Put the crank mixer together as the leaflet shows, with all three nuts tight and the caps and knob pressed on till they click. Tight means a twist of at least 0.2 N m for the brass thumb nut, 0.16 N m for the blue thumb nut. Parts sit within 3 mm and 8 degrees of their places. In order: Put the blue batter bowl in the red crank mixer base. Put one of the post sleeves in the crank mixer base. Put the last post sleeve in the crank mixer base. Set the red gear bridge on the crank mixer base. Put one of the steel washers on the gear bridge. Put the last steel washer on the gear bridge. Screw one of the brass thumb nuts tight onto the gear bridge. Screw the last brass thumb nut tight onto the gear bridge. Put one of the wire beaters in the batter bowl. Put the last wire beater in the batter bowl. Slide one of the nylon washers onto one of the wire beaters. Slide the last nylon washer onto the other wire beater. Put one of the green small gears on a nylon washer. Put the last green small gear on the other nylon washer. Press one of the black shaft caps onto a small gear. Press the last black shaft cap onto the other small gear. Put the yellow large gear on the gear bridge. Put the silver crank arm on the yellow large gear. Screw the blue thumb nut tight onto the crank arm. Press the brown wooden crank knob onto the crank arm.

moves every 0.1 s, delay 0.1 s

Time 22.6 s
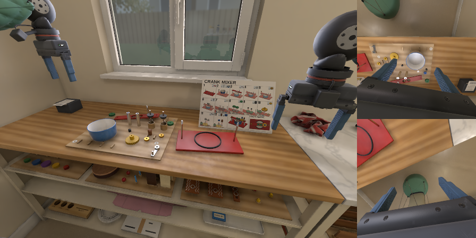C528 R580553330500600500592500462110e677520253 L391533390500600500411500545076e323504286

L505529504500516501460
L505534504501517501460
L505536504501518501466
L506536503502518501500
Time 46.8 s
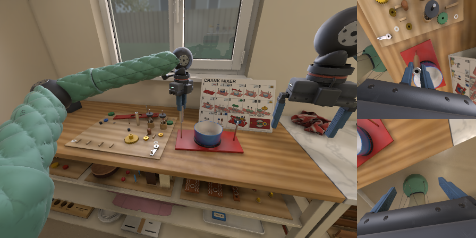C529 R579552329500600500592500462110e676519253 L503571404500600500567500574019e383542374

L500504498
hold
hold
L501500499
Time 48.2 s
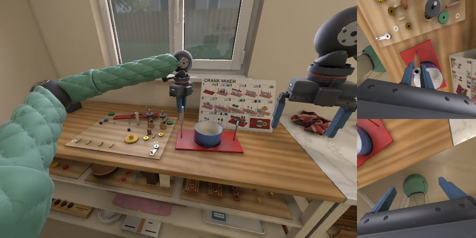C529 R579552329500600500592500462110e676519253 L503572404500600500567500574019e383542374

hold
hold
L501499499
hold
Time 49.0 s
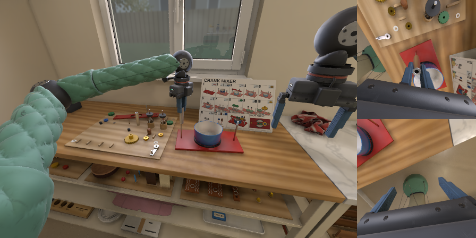C529 R579552329500600500592500462110e676519253 L503573404500600500567500574019e382542374

hold
hold
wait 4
L500505499
L500513499
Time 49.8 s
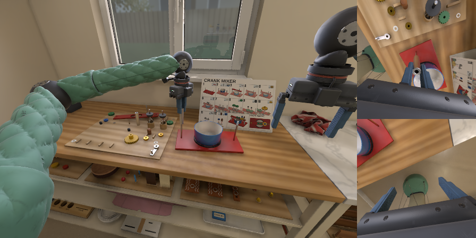C529 R579552329500600500592500462110e676519253 L503573404500600500567500574019e382543374

L500519499
L500519498
L500519498
L500518499e503506502
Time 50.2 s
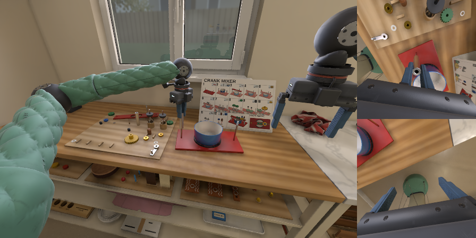C529 R579552329500600500592500462110e676519253 L503581403500600500567500574019e382547374

L500519499
L500518499
L500518499
L500517499
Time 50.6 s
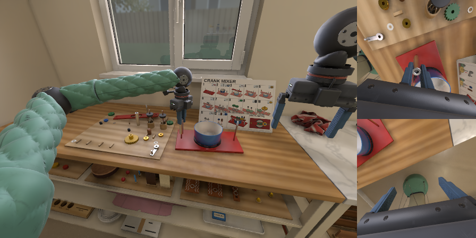C529 R579552329500600500592500462110e676519253 L503590404500600500567500574019e381549374

L500513499
L500509499
L500503499
hold
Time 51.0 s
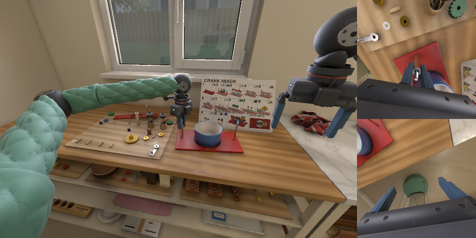C529 R579552329500600500592500462110e676519253 L503595404500600500567500574019e381552374

hold
L500498499500500500515
L500498499500500500509
hold
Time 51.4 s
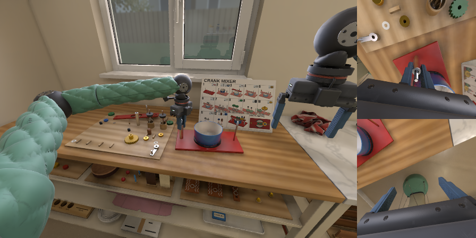C529 R579552329500600500592500462110e676519253 L503595404500600500567500574034e381552374

hold
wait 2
L500499498500500500504
hold
hold
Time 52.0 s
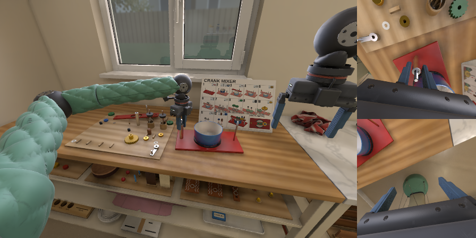C529 R579552329500600500592500462110e676519253 L503595403500600500567500574028e381552374

hold
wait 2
L500489499500500500504
L500478500
L499469500
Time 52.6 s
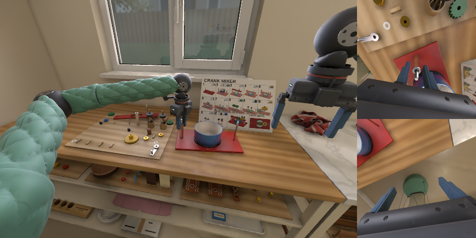C529 R579552329500600500592500462110e676519252 L503592404500600499567500574032e381550374

L496466501e504488501
L488464505e499487498
L478465510e491489494
L466471517e483495490
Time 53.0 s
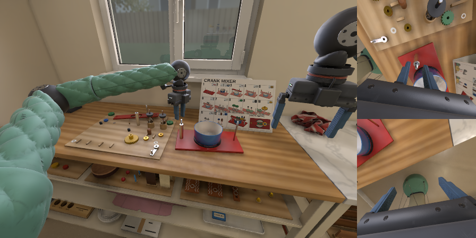C529 R579552329500600500592500462110e676519253 L498578406500600500567500574032e378545372

L457479522e478498487
L451490526e475503485
L449497527e476506485
L450503526e477508485
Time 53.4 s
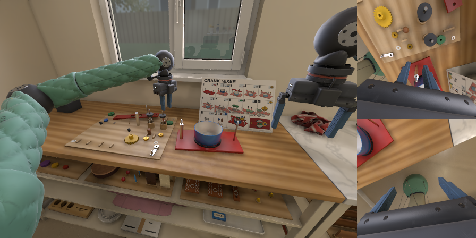C529 R579552329500600500592500462110e676519253 L480573417500600499567500574032e367545366

L449506527e478509485
L451510526e480511486
L451514525e481510486
L451517525
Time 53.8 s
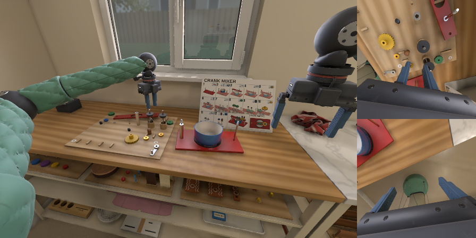C529 R579552329500600500592500462110e676519253 L459578428501600499567500574032e357549358

L455517523
L462517520
L467516517
L476511512
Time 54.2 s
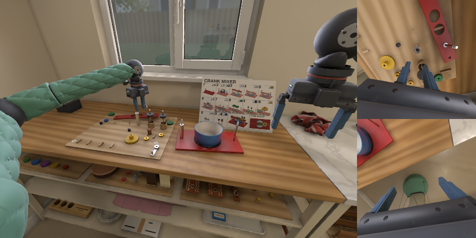C529 R579552329500600500592500462110e677520252 L442586437500600499567500574032e351552353

L484507508
L493503503
hold
hold
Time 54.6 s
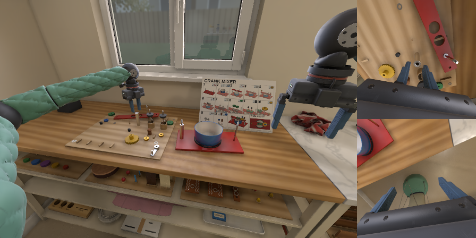C529 R579552329500600500592500462110e677520252 L438588440500600499567500574032e349554352

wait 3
L501497499
hold
L501497498
hold
hold
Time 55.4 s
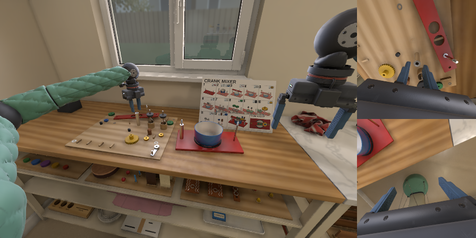C529 R579552329500600500592500462110e677520252 L438588440500600499567500574032e349553352

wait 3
L501505500
L501513501e504502504
L500518500e503504503
L500516499501500500500e502504502
